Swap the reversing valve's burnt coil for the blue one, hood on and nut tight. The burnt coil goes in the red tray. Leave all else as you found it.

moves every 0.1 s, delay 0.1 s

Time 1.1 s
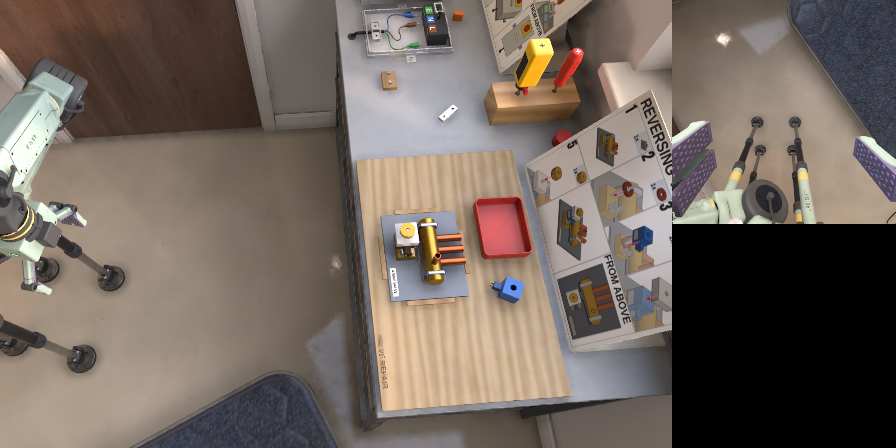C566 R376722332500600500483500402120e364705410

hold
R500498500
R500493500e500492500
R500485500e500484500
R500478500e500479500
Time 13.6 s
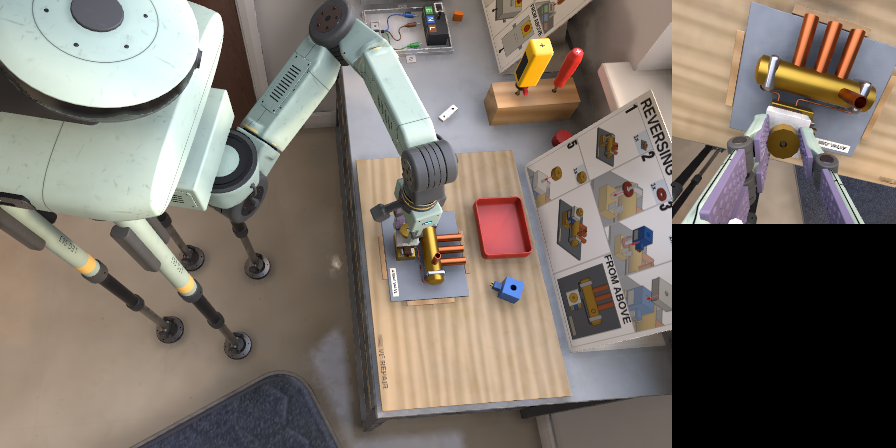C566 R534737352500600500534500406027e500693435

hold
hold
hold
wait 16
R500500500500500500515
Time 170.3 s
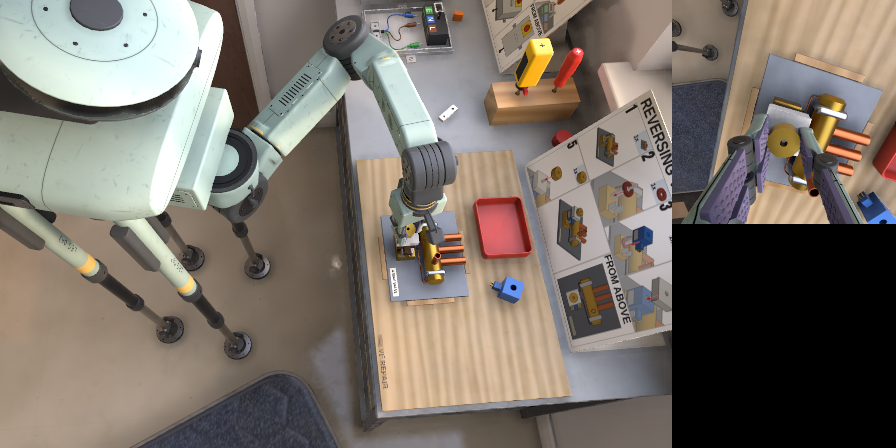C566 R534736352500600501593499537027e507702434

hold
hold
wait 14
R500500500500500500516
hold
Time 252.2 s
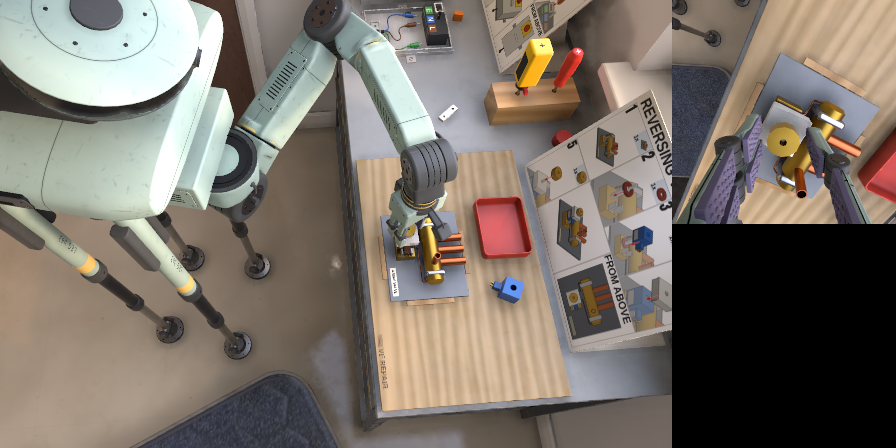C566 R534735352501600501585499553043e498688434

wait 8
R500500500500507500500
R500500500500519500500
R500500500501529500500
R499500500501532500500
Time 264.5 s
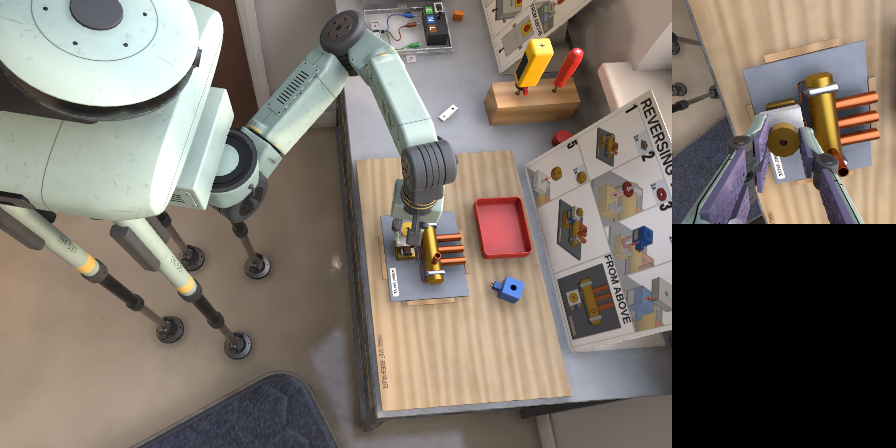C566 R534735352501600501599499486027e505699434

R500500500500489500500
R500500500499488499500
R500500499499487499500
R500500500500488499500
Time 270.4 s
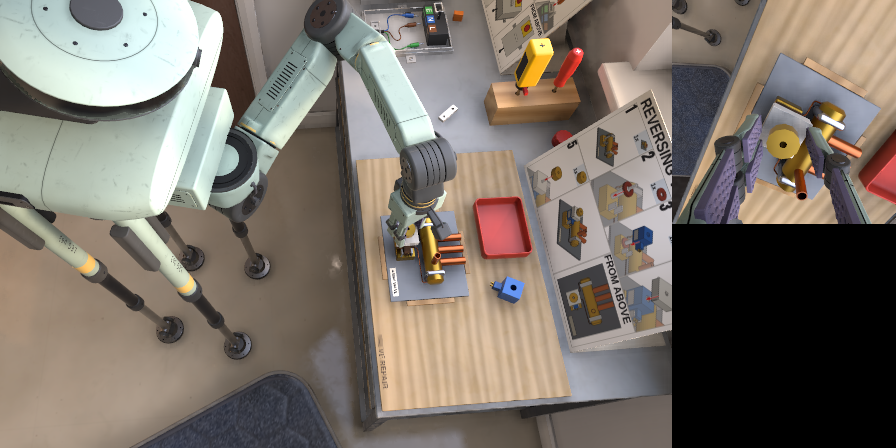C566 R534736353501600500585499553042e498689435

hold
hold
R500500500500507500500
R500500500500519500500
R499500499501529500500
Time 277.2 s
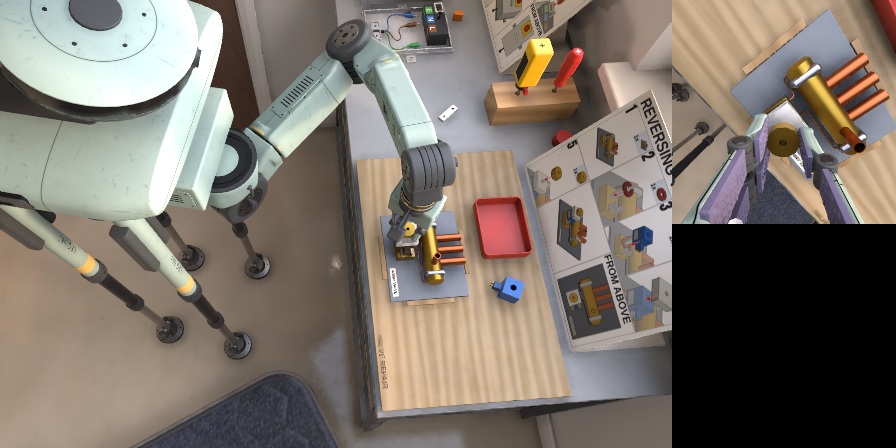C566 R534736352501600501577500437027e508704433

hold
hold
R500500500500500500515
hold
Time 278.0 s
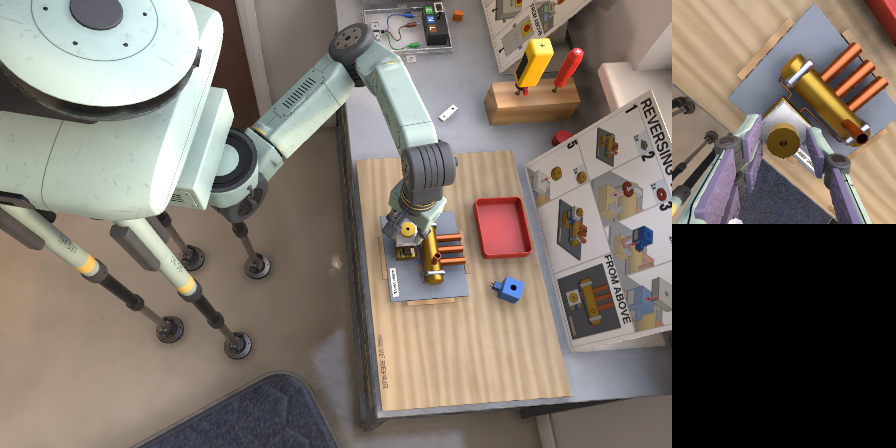C566 R534736352501600501576500435042e509706433

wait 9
R500499500e497494501
Re495491502
Re495490502
hold
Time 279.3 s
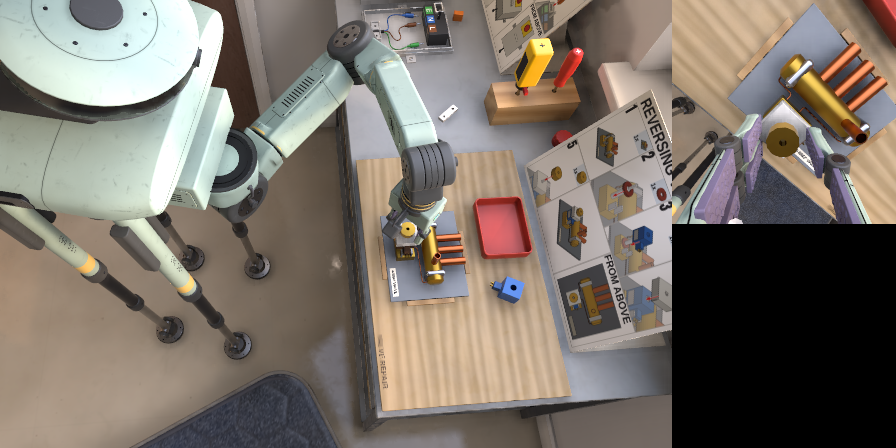C566 R534735352501600501576500435042e508704433

Re495493501
hold
hold
R500499500
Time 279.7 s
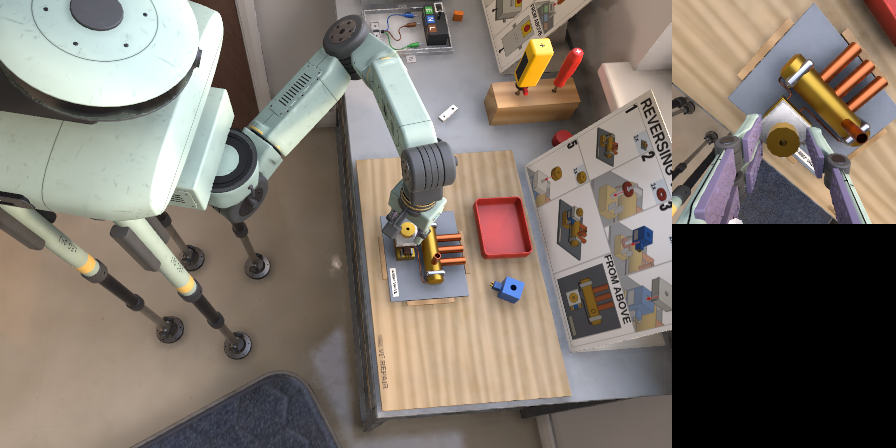C566 R534736352501600501576500435042e507701433

hold
R500500500500502500500
R500500501500513500500
R500500502500525500500
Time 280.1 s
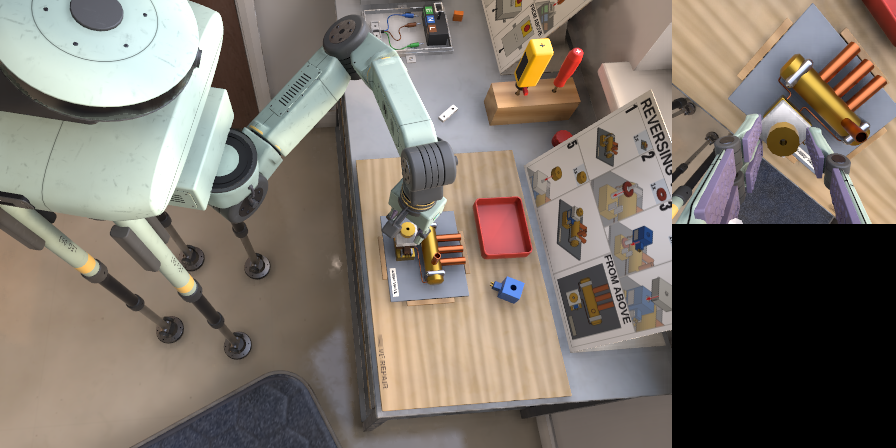C566 R534735352501600501574500433042e507701433

R499500502501531500500
R499500501501532500500
R499500501501532500500
R500500502501530500500
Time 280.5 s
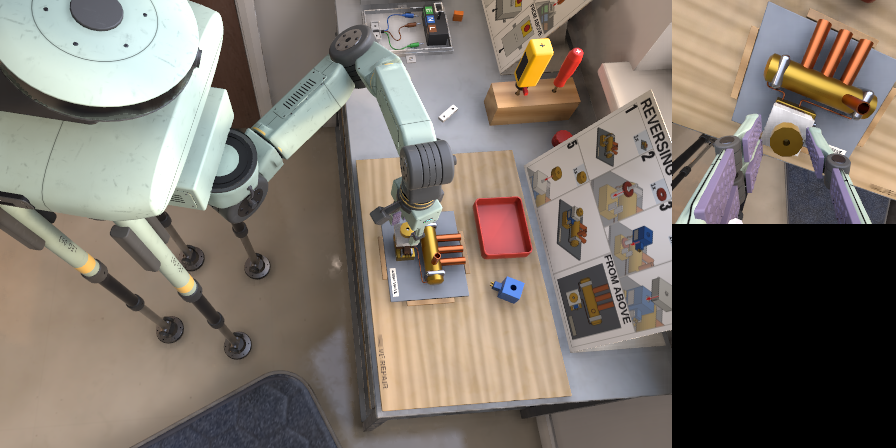C566 R534735353501600501544501410042e510707433

R501500501500518500500
R500500500
R500500500500501500500
hold
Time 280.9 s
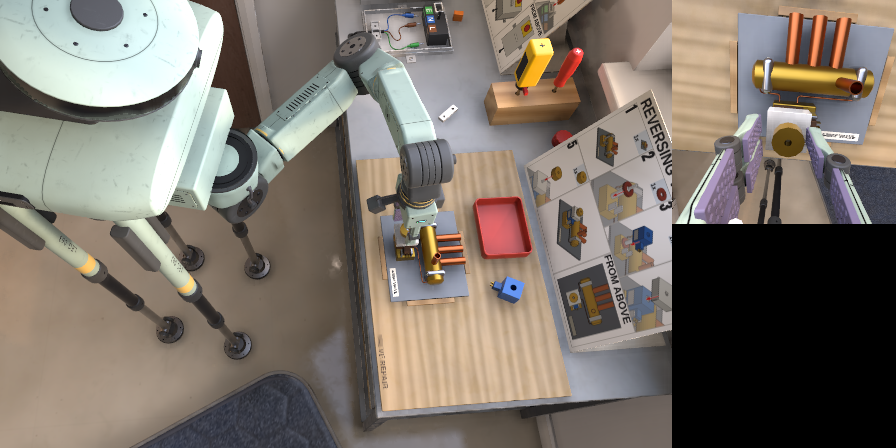C566 R534735353501600501517501401042e512712432

R500500501
hold
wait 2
R500500500500500500460
R500500500500500500460
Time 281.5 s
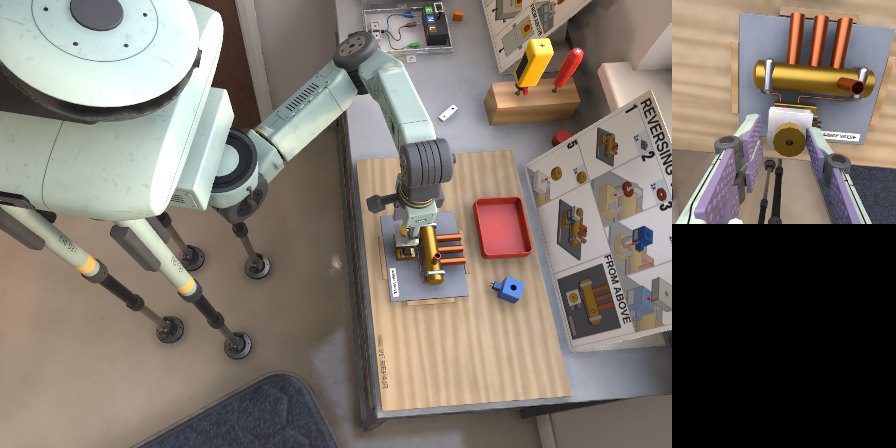C566 R534735354502600501517501401042e511712432

R500500500500500500460
hold
R499500502
R499500502
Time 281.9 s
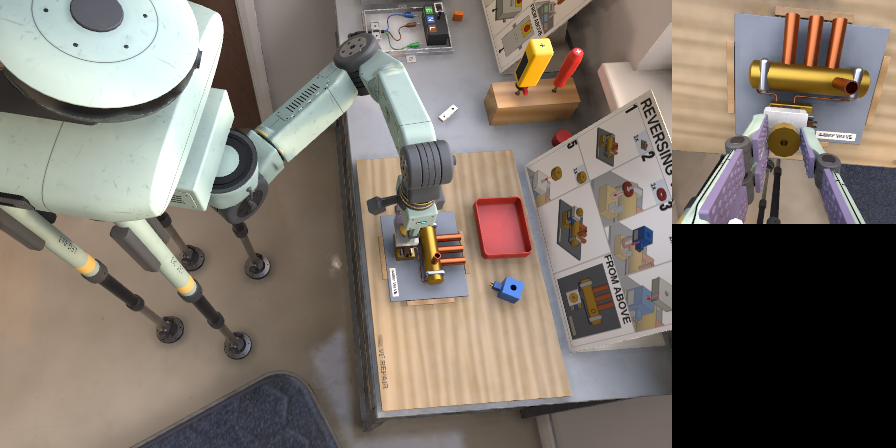C566 R534735352502600500517500401028e512712432

R500500501
hold
R500500501
R500500501500500500500
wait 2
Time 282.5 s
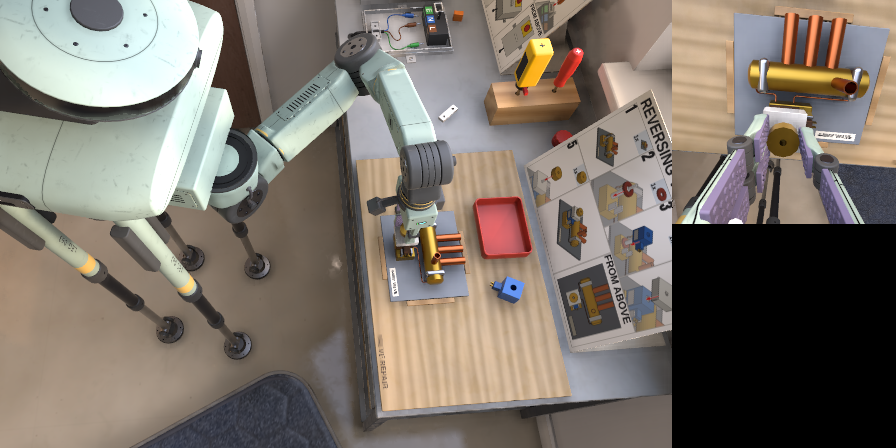C566 R534735352502600500517500401027e512712432

R500500500
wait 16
R500500500500498500500
R500500500500493500500
R501500500500490500500
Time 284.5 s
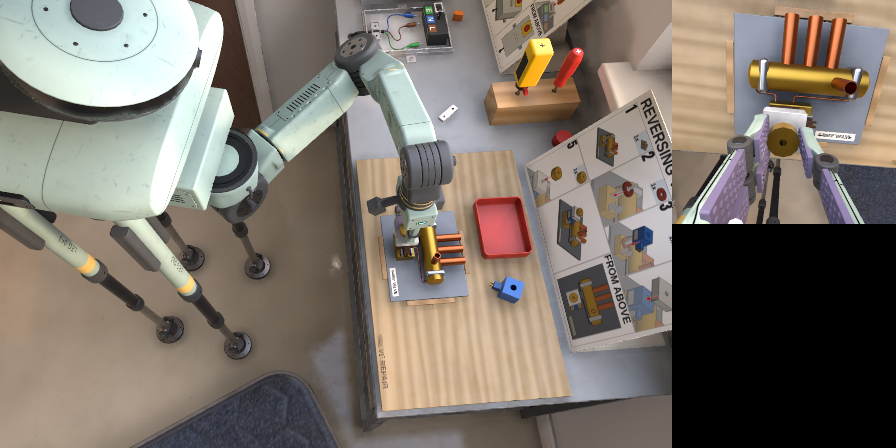C566 R534735352502600500517500401027e512711432

R501500500500489500500
R501500500500489500500
R500500500500488500500
R500500501499488500500
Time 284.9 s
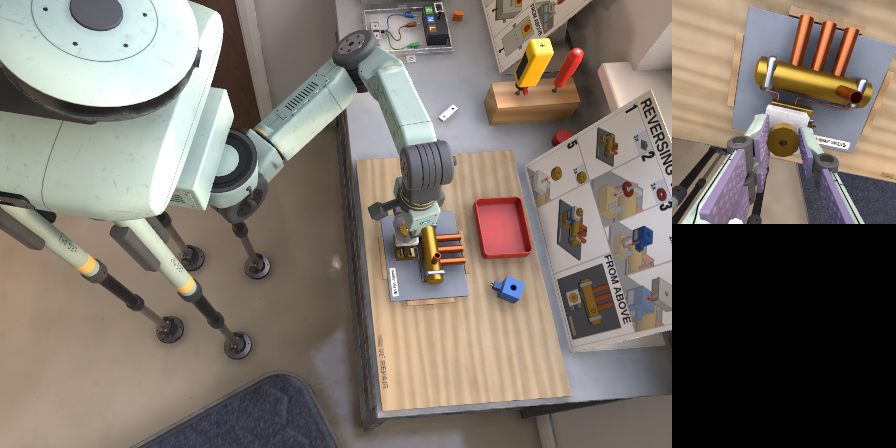C566 R534735352502600500530500405027e511709432

R500500501499489500500
R500500501500489500500
R500500500500489500500
R501500500500489500500
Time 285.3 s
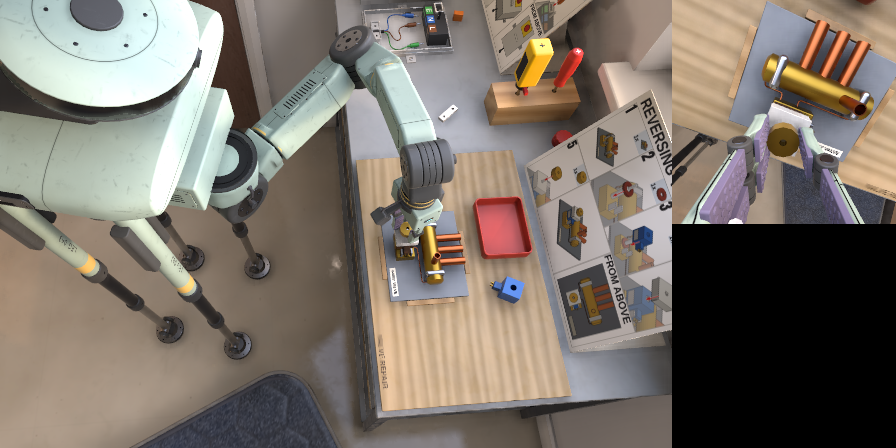C566 R534735352502600500547499412027e510708433

R501500500500489500500
R501500501500489500500
R500500501500488500500
R500500500500488500500
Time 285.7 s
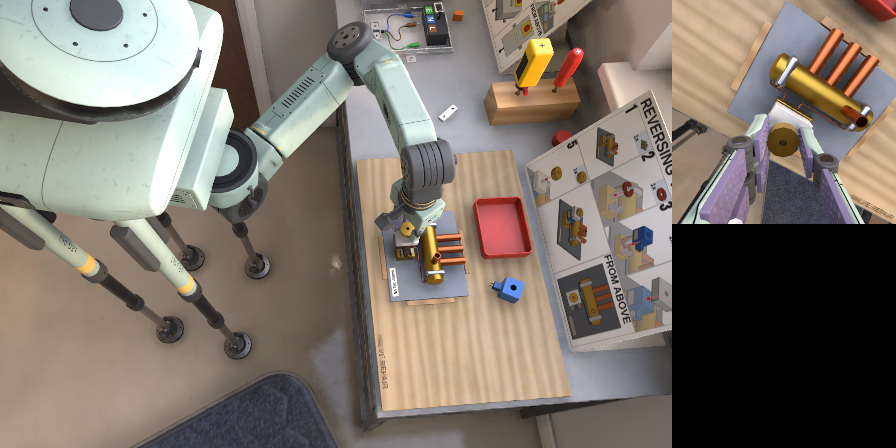C566 R534735352501600500561499421027e508705433

R500500500500489499500
R500500500500489499500
R500500501500489500500
R501500501500489500500
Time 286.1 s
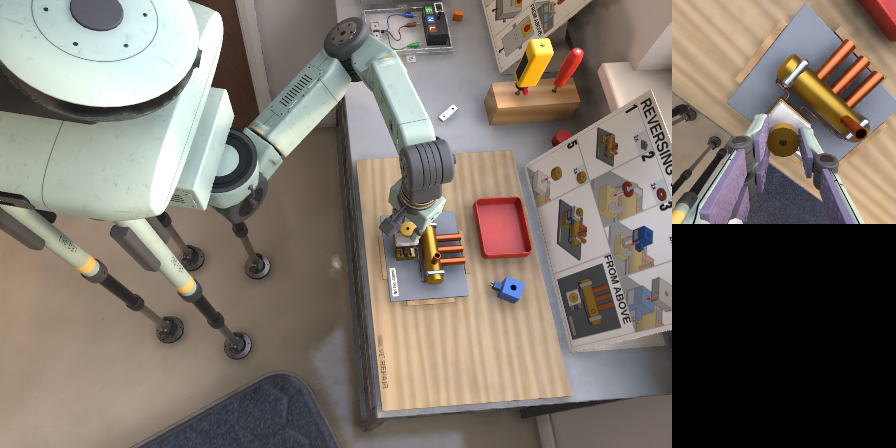C566 R534735352502600500573499432027e507703434

R501500501499489500500
R500500500500489500500
R500500500500489500500
R500500500500489500500
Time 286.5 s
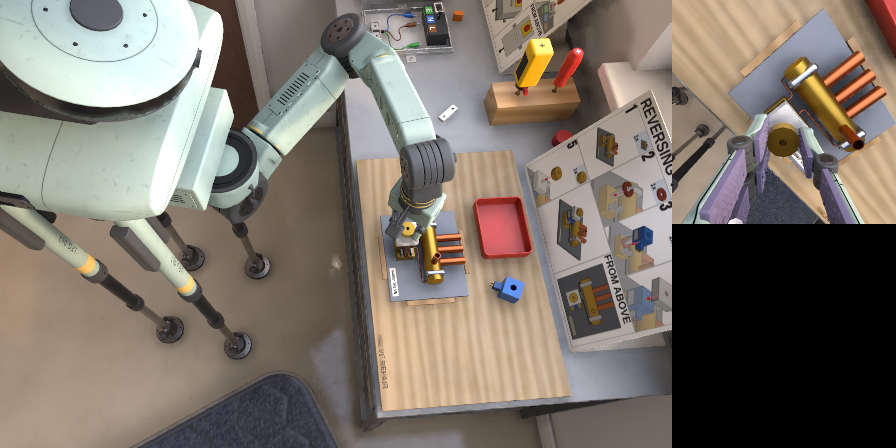C566 R534735352502600500583499444027e506701434

R500500500500489500500
R500500500500491500500
hold
hold
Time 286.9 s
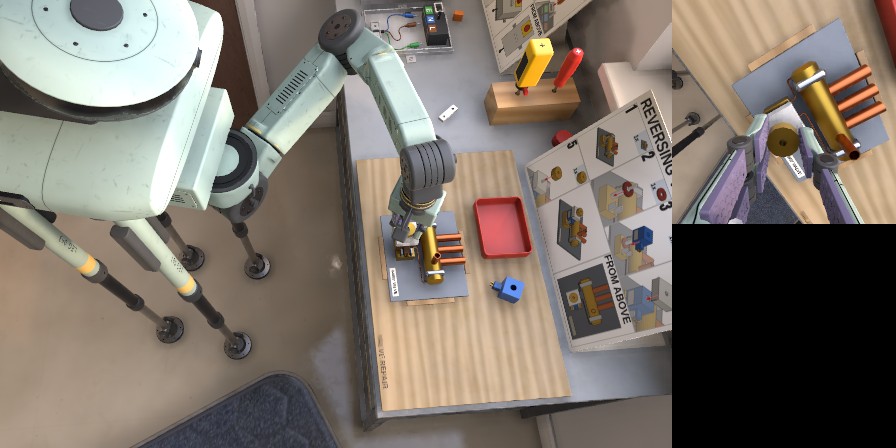C566 R534735352501600501590499457027e505699434

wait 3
R500499500
hold
R500498500
hold
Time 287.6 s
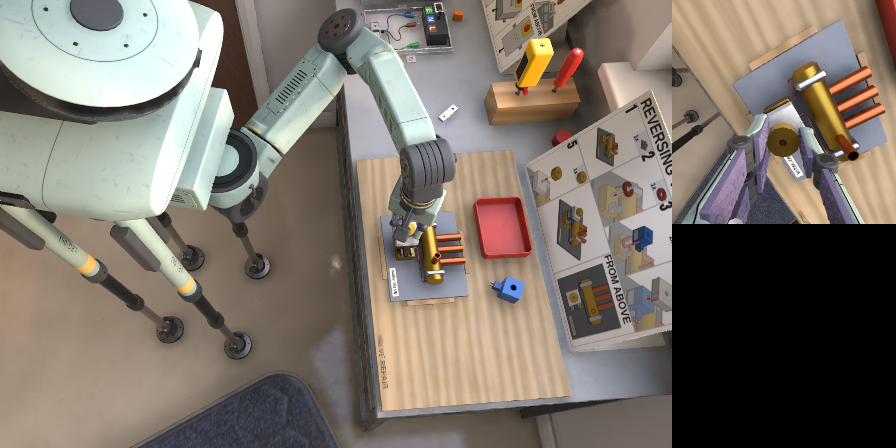C566 R534735352501600500591499458027e504699434

hold
R500499500
hold
R500498500
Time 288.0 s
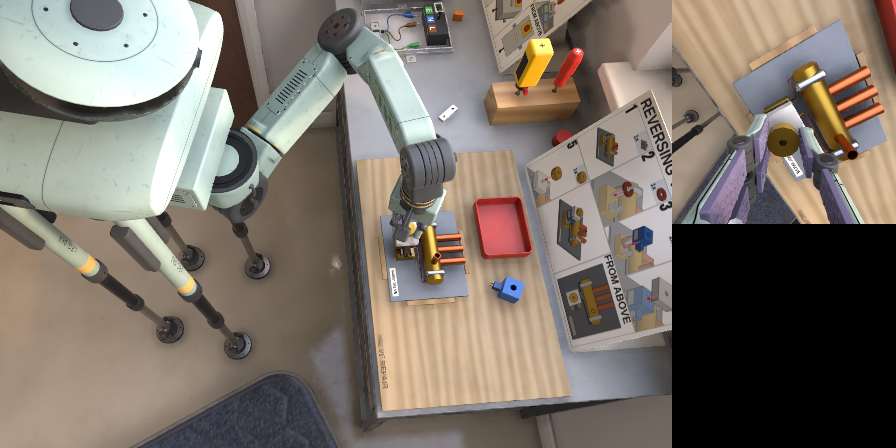C566 R534734352501600500591499458027e504698434

hold
R500499500
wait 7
R500501500
R500502500
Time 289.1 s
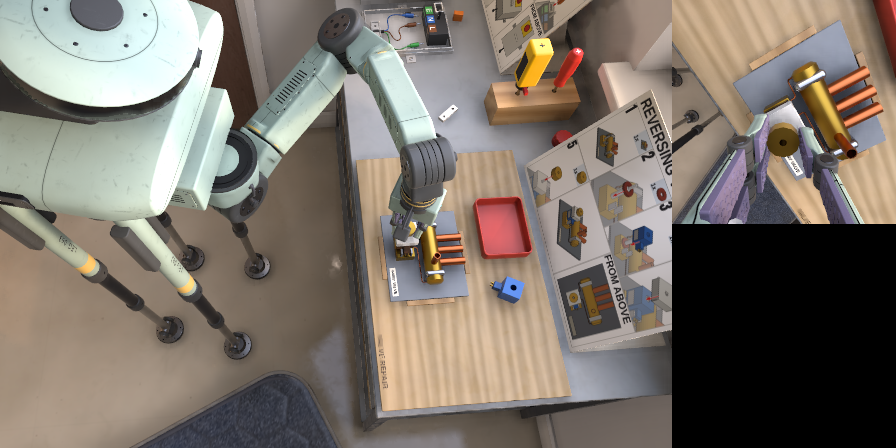C566 R534734352502600500591499458027e504698434

R500502500
R500502500
hold
hold
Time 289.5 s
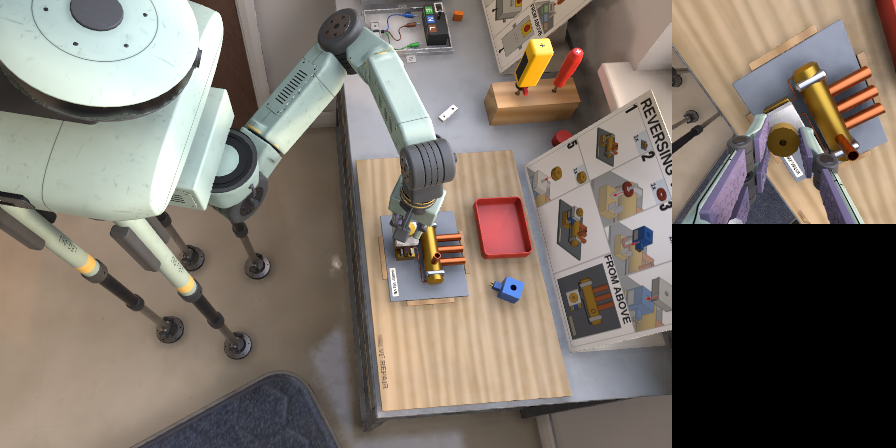C566 R534735352501600500591499458027e504698434

hold
R500500500500500500515
hold
hold
hold
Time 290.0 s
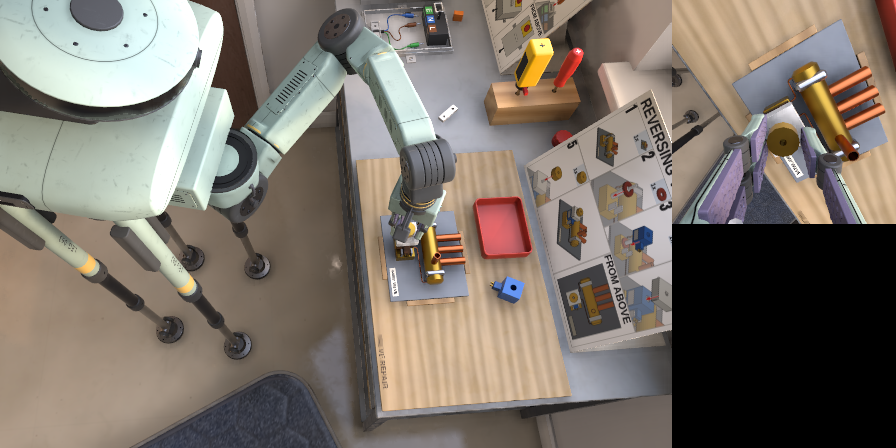C566 R534735352502600500591499458036e504699434

hold
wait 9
R500500500500500500460
R500500500500500500460
R500500500500500500460
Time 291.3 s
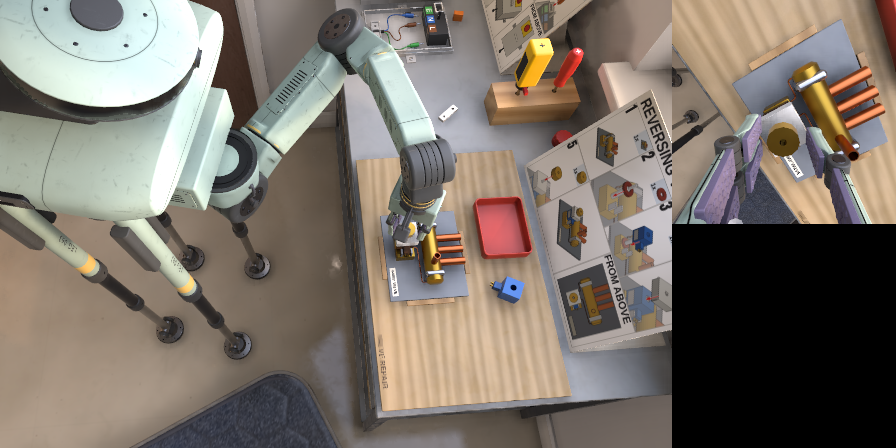C566 R534735352502600500591499458041e504699434

R500500500500500500462
hold
hold
hold
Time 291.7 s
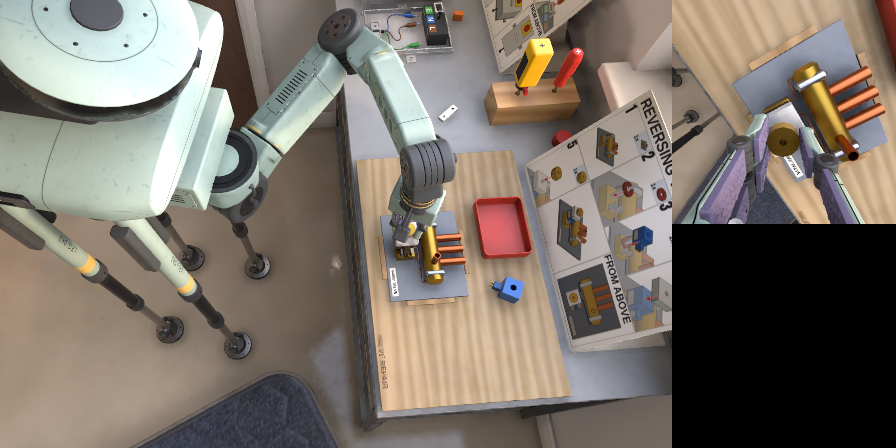C566 R534735352502600500591499458028e504699434

hold
hold
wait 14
R500500500500496500500
R500500500500490500500
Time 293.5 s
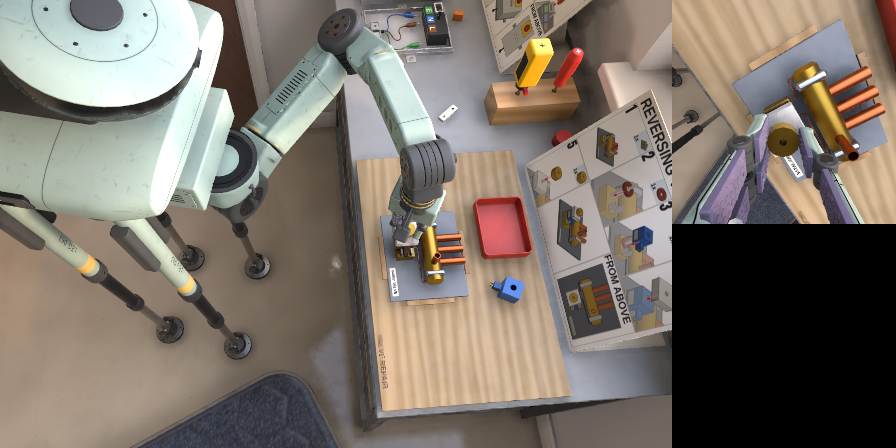C566 R534735352501600500591499458027e504699434

R500500500500486500500
R500500500500484500500
R500500500500484500500
R500500500499484500500
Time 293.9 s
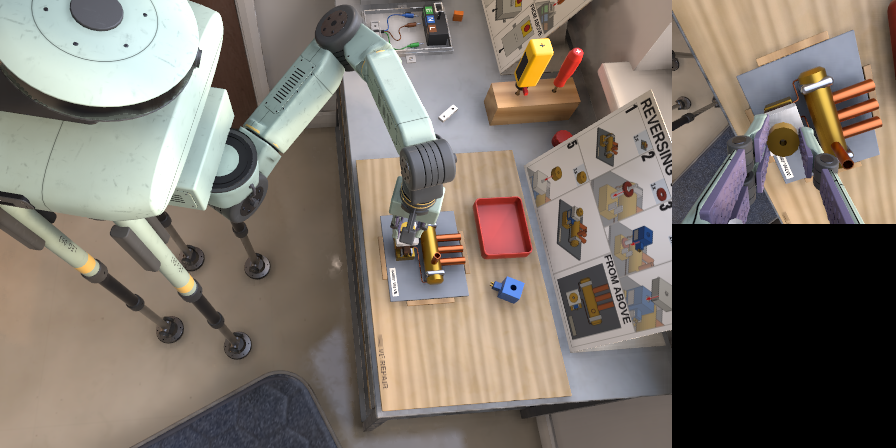C566 R534735352501600501597499475027e503696434

R500500500499484500500
R500500500500484500500
R500500500500484500500
R500500500500484500500
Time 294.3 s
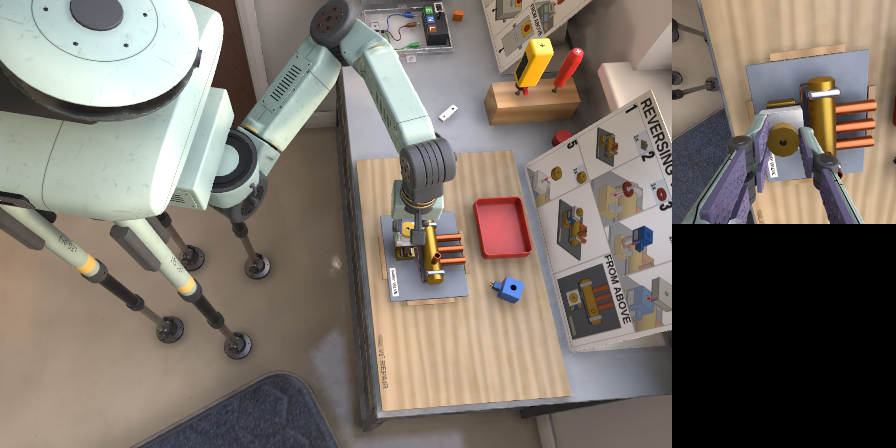C566 R534735352501600500600499498027e501693434

R500500500500484500500
R500500500500484500500
R500500500499484499500
R500500500499484499500
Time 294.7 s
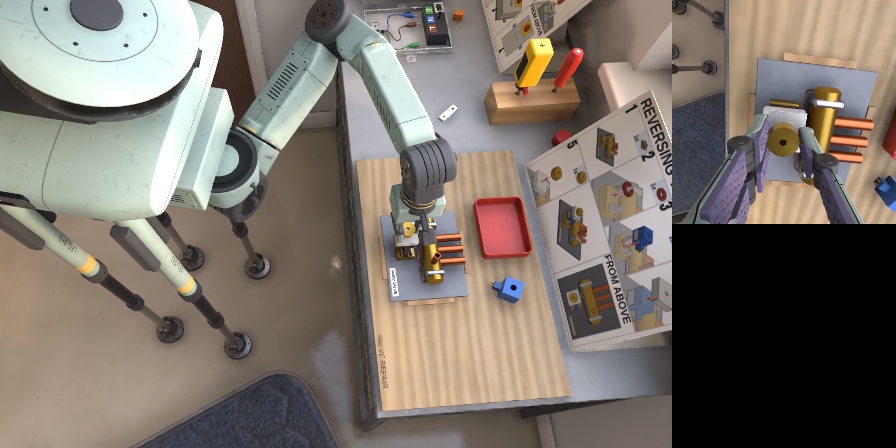C566 R534735352501600501598499521027e499689434

R500500500500484500500
R500500500500488500500
R500500500500494500500
hold
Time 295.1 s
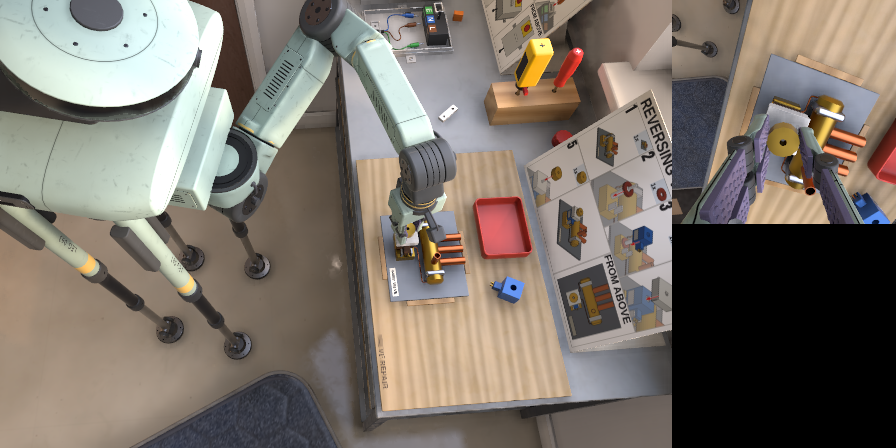C566 R534735353501600501591499540027e496686434

hold
R500500500500500500515
hold
hold
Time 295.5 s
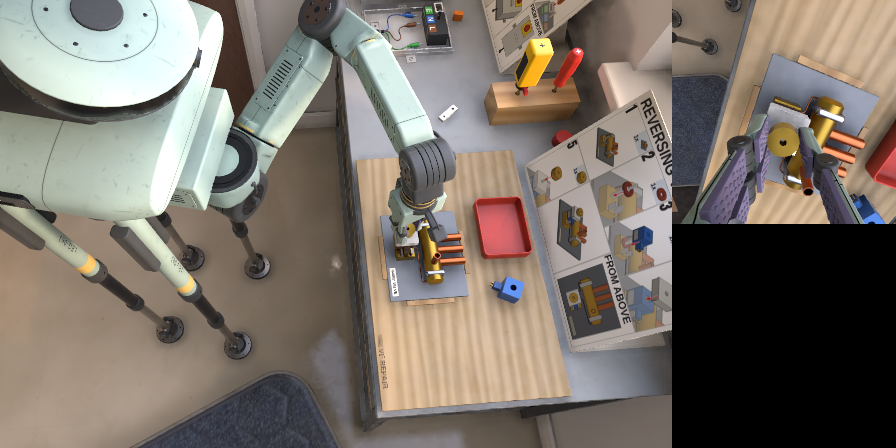C566 R534735353501600501590498543027e496685434

hold
hold
hold
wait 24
Re505508501
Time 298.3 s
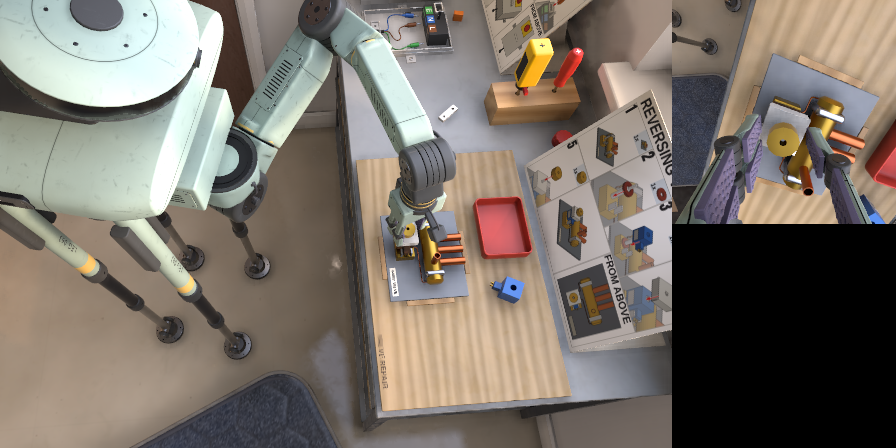C566 R534735353501600501590498543043e496685434

Re514521502
Re521532502
Re523535500
Re523536497
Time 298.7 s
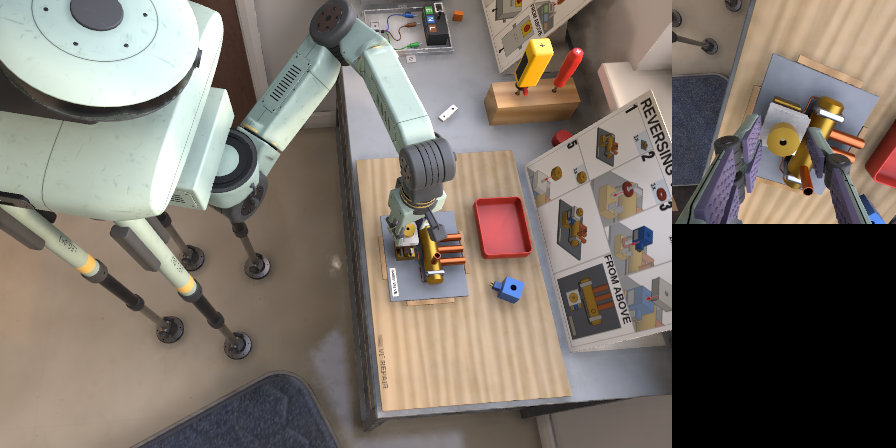C566 R534735353501600500590499543043e501693435

Re522536494
Re521534492
Re515524493
hold
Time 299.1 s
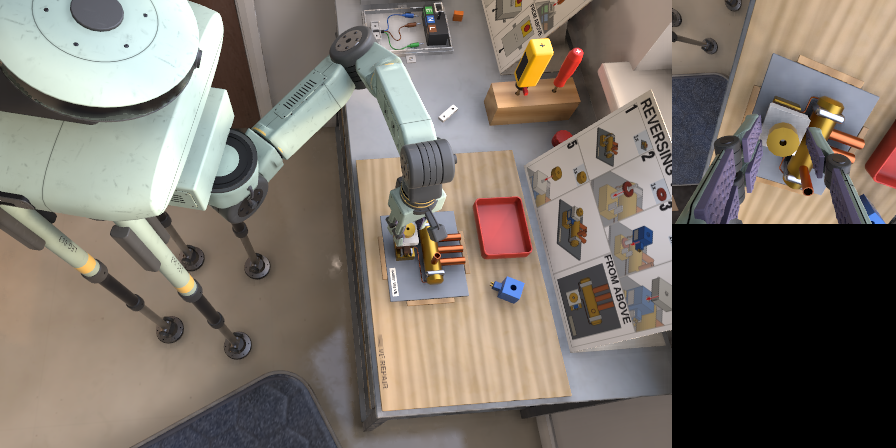C566 R534735353501600500590499543043e510708433

hold
hold
hold
R500500500500504500500
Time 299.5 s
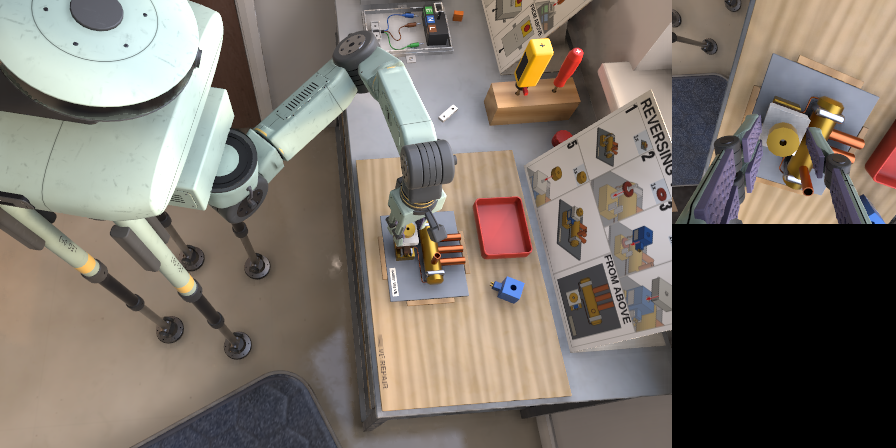C566 R534735353501600501590498543043e511710432

R500500500500515500500
R500500500500526500500
R500500499501532500500
R500500500501532500500
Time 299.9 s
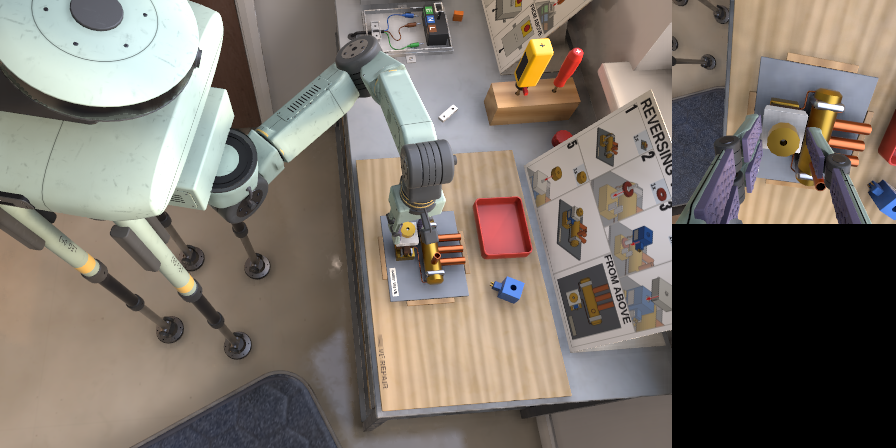C566 R534735353502600500597498525043e513713431

R500500499501532500500
R500500500500532500500
R500500500500532500500
R500500500501532500500
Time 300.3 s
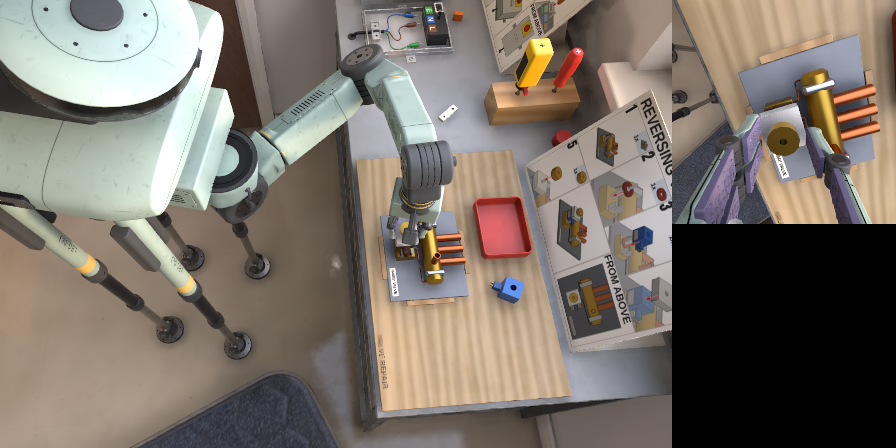C566 R534735352502600500596498473043e515717430

R500500500501533500500
R499500500501532500500
R499500501500532501500
R500500500500532501500
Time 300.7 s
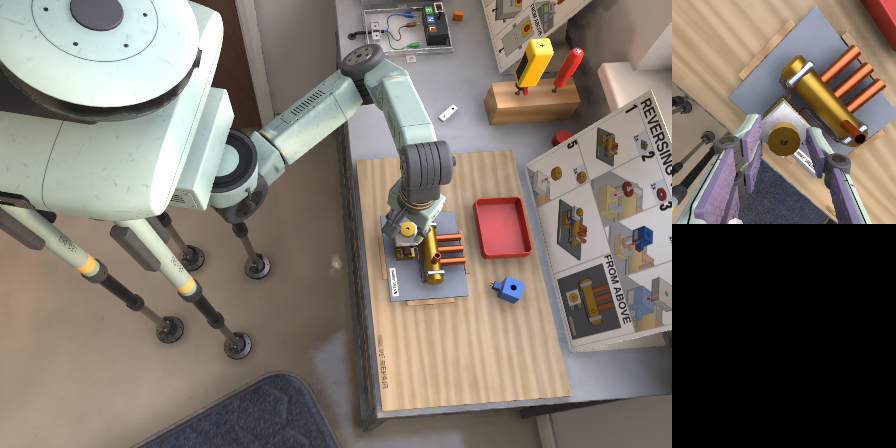C566 R534735352502600501574499432043e515717430

R501500500500532500500
R500500500501532500500
R500500500501532500500
R500500500501532500500
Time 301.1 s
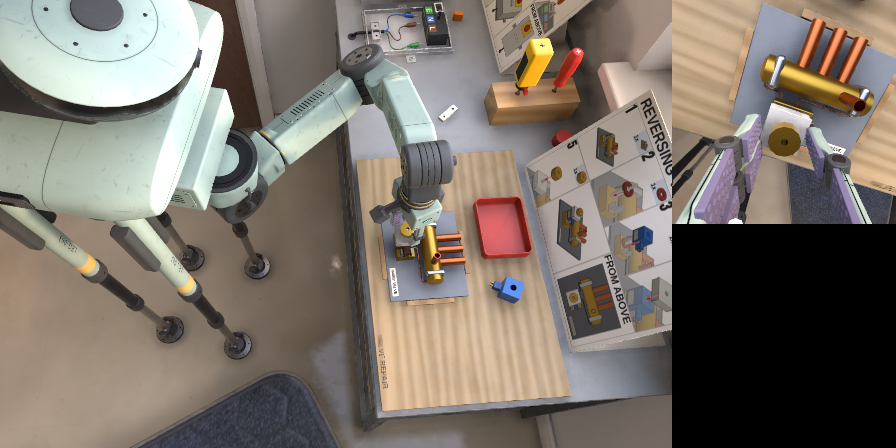C566 R534735352501600500535500406043e515717430

R500500500500532500500
R500500500500529500500
R500500500500517500500
hold
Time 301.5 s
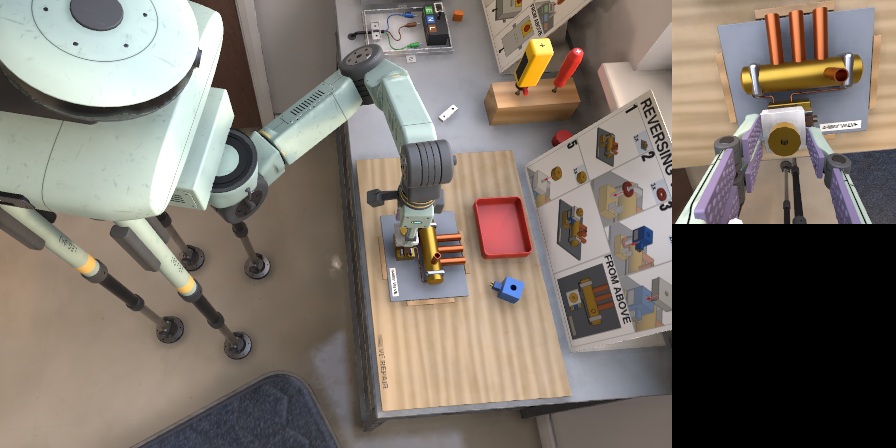C566 R534735352502600500494500400043e515717430

R500500499
hold
hold
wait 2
R500500500500500500460
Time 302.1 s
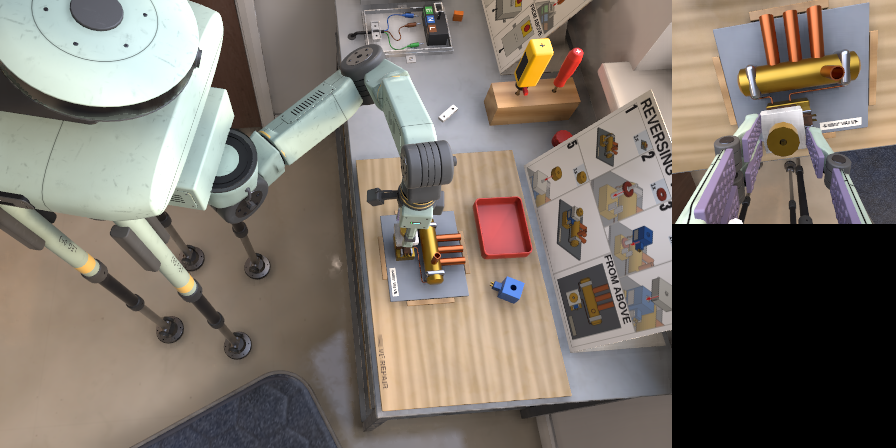C566 R534735352502600500493500400043e515717430

R500500500500500500460
R500500500500500500460
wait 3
R500500500500500500460
hold
hold
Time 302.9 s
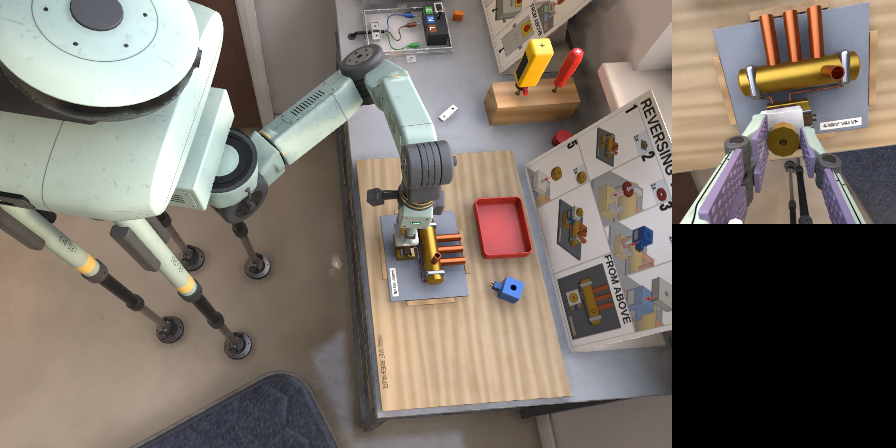C566 R534735352502600500493500400028e515717430

hold
hold
hold
hold
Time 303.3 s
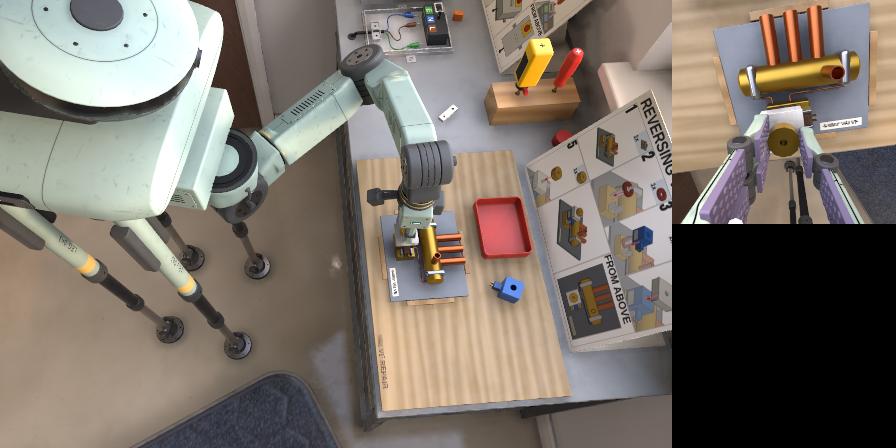C566 R534735352502600500493500400027e515717430

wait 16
R500500500500496500500
R500500500500482500500
R501500500500468500500
R501500500499462500500
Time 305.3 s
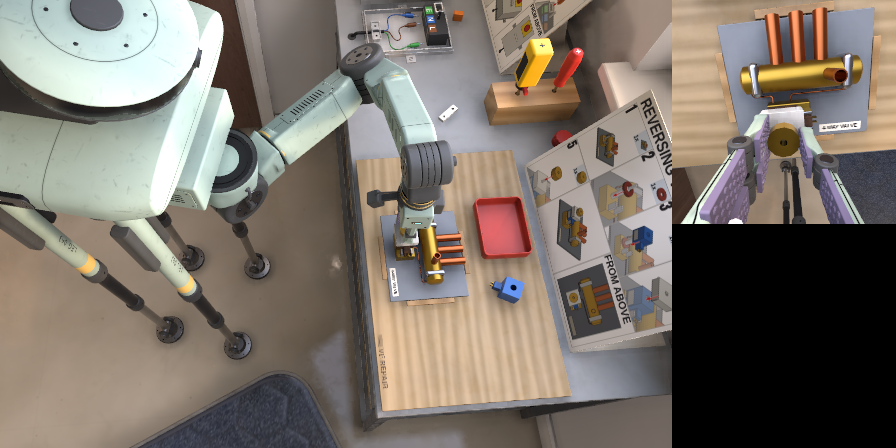C566 R534735352502600500503500400027e514715430

R500500500499461500500
R500500500499462499500
R500500500500462500500
R500500500499461500500
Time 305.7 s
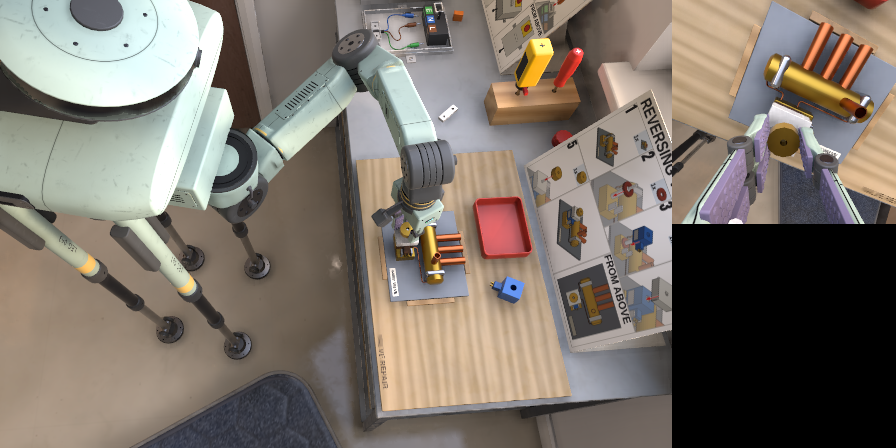C566 R534735352502600501555500416027e510708432

R501500500499461500500
R500500500499462499500
R500500500499462499500
R500500500499461500500
